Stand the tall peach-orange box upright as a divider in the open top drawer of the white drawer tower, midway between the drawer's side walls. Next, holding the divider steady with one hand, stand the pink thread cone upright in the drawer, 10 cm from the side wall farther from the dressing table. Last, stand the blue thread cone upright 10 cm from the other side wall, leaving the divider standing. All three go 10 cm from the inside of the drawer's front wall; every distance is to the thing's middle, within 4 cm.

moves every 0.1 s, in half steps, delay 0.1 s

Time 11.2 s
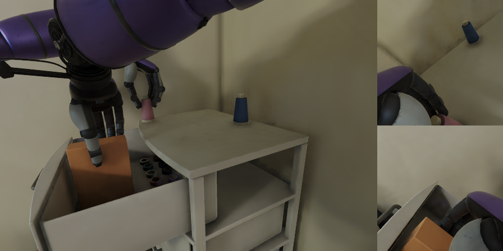C515 R425553379500600500456500590057t527538718i537621720m507621719r478619713l452619691e532466267 L451527450500600500409500459038t526451717i537387719m507386719r478390713l451386691e341476348

Rt500503499m499500500 L496450492t502482495i500511497
Rt500502499 L476446473t501483496i499514497m500506499r500501500l501501500
L451464451
Rt500502500 L430494436r500502500l500502500
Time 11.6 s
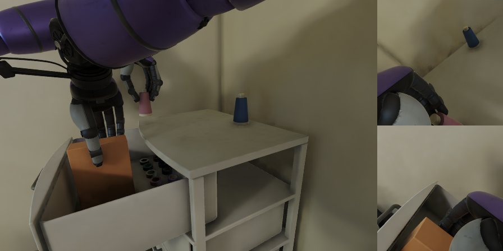C515 R426553379500600500456500590057t527537718i537621720m507621719r478619713l452619691e532466267 L448519446499600501409500459035t526448716i537386720m507387719r478390713l452387691e337475349

Rt500504500 L422514433496502498500t502482496i499514496
Rt500506500 L424528432492504500500e445526485
Rt500505499 L430532434e453520485
Rt500503499 L432534436490504503500e461520484
